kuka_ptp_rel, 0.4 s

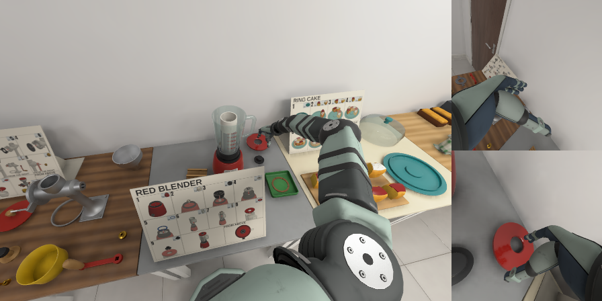R joints 97 55 36 56 11 -16 -64, 583 -523 69, 0 0 -100, 100 -3 0, 74, tips 13 -5 104, 19 80 107, 5 83 106, -8 34 55. L joints 168 48 67 80 74 -23 30, 491 263 693, 55 -77 -33, -70 -64 32, 81, tips 13 10 103, 18 -89 104, 3 -89 105, -11 -90 102. Torso joints 798. Base. Head -28 49. Camera 123 -38 709, 58 -31 -75, -48 -88 0

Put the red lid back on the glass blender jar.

R: PTP_REL {A1 -7.51, A2 -2.23, A3 1.69, A4 -4.53, A5 -4.71, A6 0.58, A7 2.33}
R: GRIP(63.9)
R: SET_thumb({thumb_x 0.0, thumb_y 4.6, thumb_z 0.0})
R: SET_index({index_x 0.2, index_y -7.9, index_z 1.0})
R: SET_middle({middle_x 0.0, middle_y -6.1, middle_z 0.0})
